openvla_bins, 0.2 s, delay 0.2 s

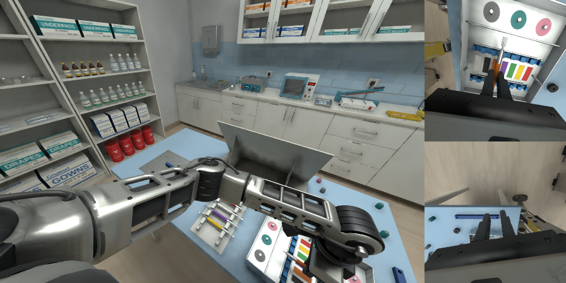R 493 346 170, 0 83 55, -37 51 -77, 22. L 252 330 368, 0 84 55, 63 -43 65, 9. Base. Camera 533, 0 -83 -55

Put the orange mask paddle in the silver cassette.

128 128 128 128 128 128 52 128 135 133 128 128 128 15 128 128 128
